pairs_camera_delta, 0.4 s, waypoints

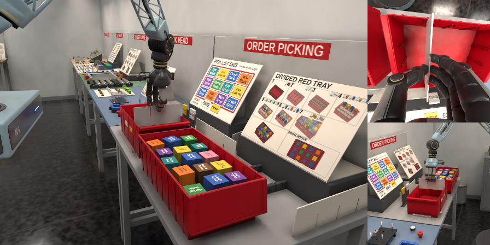R -115 -74 1206, -9 90 43, -42 -43 80, 0, tips 0 -11 174, 30 9 177, 0 9 177, -30 9 177. Base. Camera 508, 2 -95 -31

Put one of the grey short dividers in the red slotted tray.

position x=+1 y=+49 z=+16 rotation rx=+0.1 ry=-0.1 rz=-0.1 grip=+1 thumb thumb_x=+0 thumb_y=+20 thumb_z=-11 index index_x=+0 index_y=-10 index_z=-5 middle middle_x=+0 middle_y=-11 middle_z=-5 ring ring_x=+0 ring_y=-11 ring_z=-5
